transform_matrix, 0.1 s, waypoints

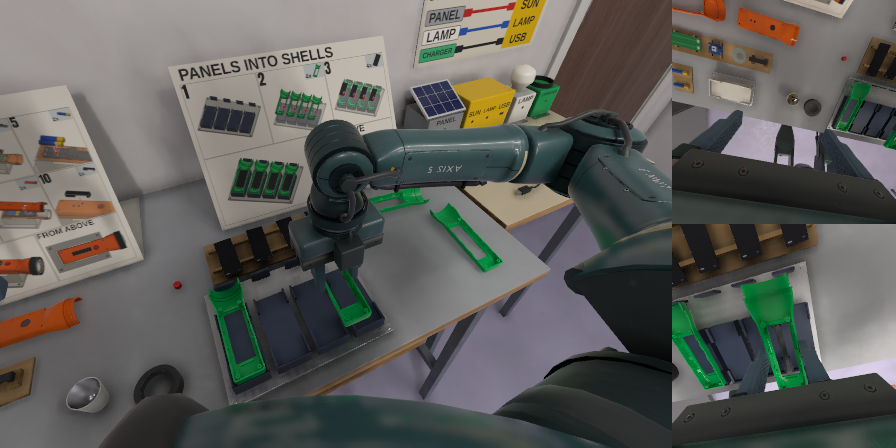R 352 -160 78, 2 0 -100, -3 -100 0, 41. L 367 216 244, 0 0 -100, 0 -100 0, 110. Base. Head -26 46. Camera 102 -36 475, 63 -31 -72, -44 -90 0
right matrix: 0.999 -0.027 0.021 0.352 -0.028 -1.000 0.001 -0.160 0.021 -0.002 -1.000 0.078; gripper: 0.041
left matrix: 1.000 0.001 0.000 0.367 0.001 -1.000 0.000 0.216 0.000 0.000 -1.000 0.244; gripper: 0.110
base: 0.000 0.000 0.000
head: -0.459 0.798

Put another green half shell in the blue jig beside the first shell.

right matrix: 0.996 -0.054 0.072 0.357 -0.054 -0.999 0.001 -0.085 0.072 -0.005 -0.997 0.077; gripper: 0.032
left matrix: 1.000 0.001 0.000 0.367 0.001 -1.000 -0.001 0.216 0.000 0.001 -1.000 0.244
head: -0.472 0.791
